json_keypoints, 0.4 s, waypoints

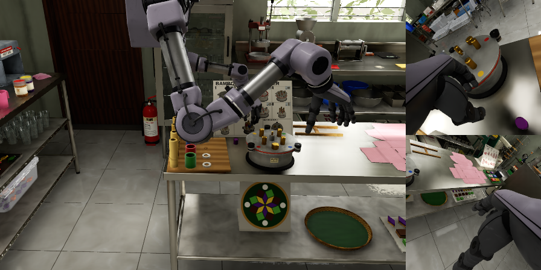R 481 -310 413, 0 0 -100, 82 57 0, 96, tips 15 -12 123, 26 105 124, 5 106 125, -16 106 122, -40 102 103. L 352 367 138, 1 0 -100, -57 82 -1, 40, tips 14 -19 124, 23 -74 126, 5 -74 125, -11 -40 66, -27 -38 60. Base. Camera 170 -1224 806, -2 90 -43, 100 3 0
{"right": {"points": [480.9, -310.4, 533.4, 433.2, -343.3, 413.4, 528.4, -277.1, 413.4], "thumb": [15.0, -12.0, 123.1], "index": [25.9, 105.5, 124.4], "middle": [5.0, 106.2, 125.3], "ring": [-16.1, 106.2, 121.7], "little": [-39.7, 102.0, 103.2]}, "left": {"points": [351.3, 367.8, 257.7, 335.0, 392.2, 137.5, 369.2, 342.5, 137.9], "thumb": [14.5, -18.9, 124.1], "index": [22.9, -74.4, 125.6], "middle": [5.0, -74.1, 124.8], "ring": [-11.3, -40.1, 65.6], "little": [-27.1, -37.9, 59.7]}, "base": [0.0, 0.0, 0.000]}

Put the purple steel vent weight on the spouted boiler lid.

{"right": {"points": [480.9, -310.5, 533.4, 433.2, -343.4, 413.4, 528.4, -277.1, 413.4], "thumb": [15.0, -11.9, 123.1], "index": [25.9, 105.4, 124.4], "ring": [-16.1, 106.2, 121.8]}, "left": {"points": [293.8, 390.1, 182.3, 288.7, 420.1, 62.3, 299.2, 360.5, 62.2], "thumb": [14.6, -19.0, 124.2], "index": [22.7, -74.2, 125.6], "middle": [5.0, -75.1, 124.8], "ring": [-11.6, -40.5, 65.0], "little": [-27.4, -37.8, 59.7]}, "base": [-0.1, 0.3, 0.000]}
